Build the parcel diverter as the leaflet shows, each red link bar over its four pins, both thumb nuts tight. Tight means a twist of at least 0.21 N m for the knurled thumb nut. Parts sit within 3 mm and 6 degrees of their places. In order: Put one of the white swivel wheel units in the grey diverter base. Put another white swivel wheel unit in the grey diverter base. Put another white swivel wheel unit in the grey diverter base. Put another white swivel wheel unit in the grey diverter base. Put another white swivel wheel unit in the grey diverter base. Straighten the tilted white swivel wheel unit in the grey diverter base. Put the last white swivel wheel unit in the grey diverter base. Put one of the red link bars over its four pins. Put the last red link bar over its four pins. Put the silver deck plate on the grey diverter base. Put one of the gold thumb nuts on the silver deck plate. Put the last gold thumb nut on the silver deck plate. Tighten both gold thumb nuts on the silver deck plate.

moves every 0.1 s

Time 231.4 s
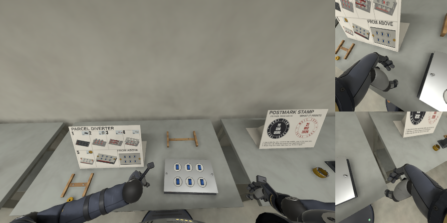C546 R605664274469595500569523569026t515526624i523567625m507568625r490540566l479539559e641547235 L470674290534594499569475432037t515479624i524427625m506428625r490459565l479461559e396616245

R535487474508470485500e496473476 L470501491508529514500e469473497
R533488474506470485500 L470501491507529513500t501503500i500498500m500498500r500500501e470471497
R529490477504473487500 L470501492506528513500i500498500e472471497
R525492480502477489500 L471504493504527513500i500498500m500498500e476472497
R519493486501483492500 L476513494502522510500t500501500e484479498
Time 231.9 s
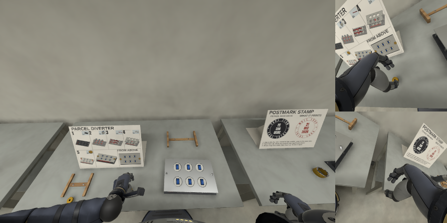C545 R622659261493600500531502595026t515526624i523567625m507568625r490540566l479539559e638534225 L454675286510600499530496405042t515482624i524425625m506425625r490460566l479461559e381601244

R513495491501489495500 L482521495501516507500
R507498496500494497500 L490521497501509504500
L497517499500503502500
L500510500
L500503500500500500500
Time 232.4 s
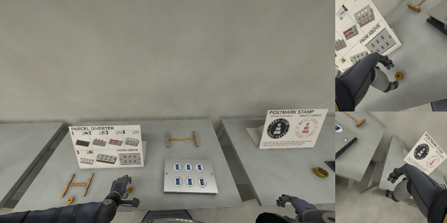C546 R627657258500600500516500599026t515526624i523567625m507568625r490540566l479539559e638532223 L447685284500600500510500400044t515482624i524424625m506423625r490459566l479461559e379599243

R499500500
hold
hold
hold
L501509500
L502519500
